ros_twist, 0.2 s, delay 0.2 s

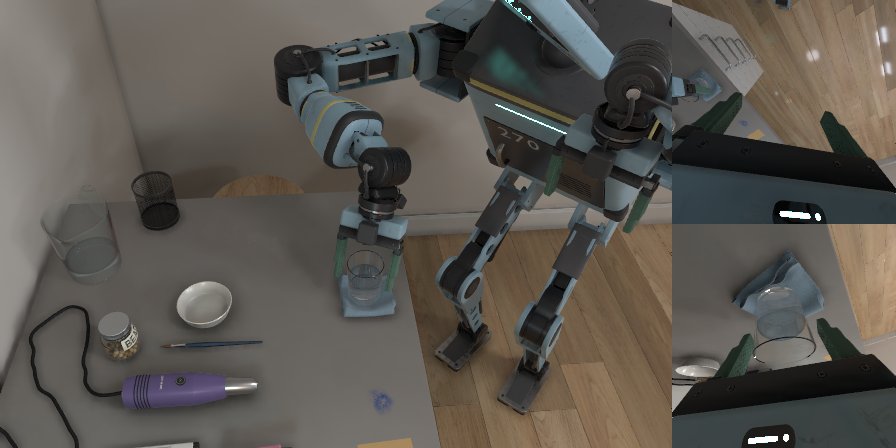R 547 -106 63, 42 16 -89, -34 94 0, 88. L 405 188 319, 0 0 -100, 0 100 0, 110. Camera 1143 350 917, -54 -48 -69, -66 75 0

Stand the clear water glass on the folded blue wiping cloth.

right_twist: {linear: {x: 0.020, y: -0.046, z: 0.190}, angular: {x: 0.00, y: 0.00, z: 0.00}}
right_gripper: {position: 0.088}
left_twist: {linear: {x: 0.000, y: 0.000, z: 0.000}, angular: {x: 0.00, y: 0.00, z: 0.00}}
left_gripper: {position: 0.110}
